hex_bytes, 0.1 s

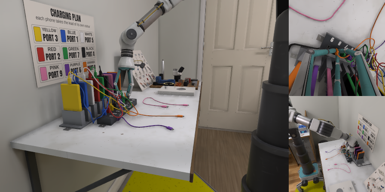R -100 243 897, -6 97 -22, -30 -23 -93, 1, tips 0 -10 196, 4 4 199, -2 5 198. Base. Camera 286, 0 25 97, 100 2 0

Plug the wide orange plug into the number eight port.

8008008008008008009E6800800800800800800800800800800800800
